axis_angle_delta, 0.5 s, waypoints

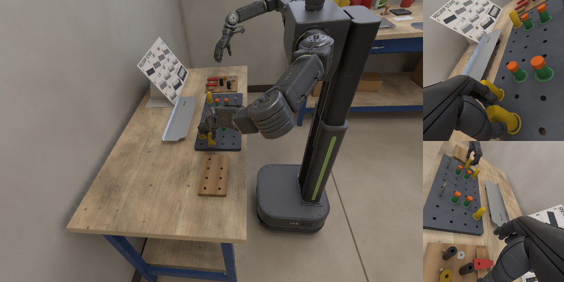R 421 -345 1036, 0 0 -100, 58 82 0, 81, tips 13 -10 103, 18 89 104, 3 90 105, -11 90 102, -24 88 86. L 448 206 918, -1 -2 -100, -71 70 -1, 20, tips 13 -21 104, 20 -54 106, 6 -55 105, -8 -35 47, -18 -35 43. Base. Camera 273 950 1593, 17 -72 -68, -99 -13 -11

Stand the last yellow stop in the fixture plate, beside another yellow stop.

right position: 0.0 0.0 0.0; thumb: 0.0 0.0 0.0; index: 0.0 0.0 0.0; little: 0.0 0.0 0.0
left position: 0.0 0.0 -0.7; gripper: 0.6; thumb: 0.1 -0.4 -0.1; index: 0.0 0.3 -0.1; middle: 0.0 0.2 -0.1; ring: 0.0 0.0 0.0; little: 0.0 0.0 0.0
base: 0.0 0.0 0.0
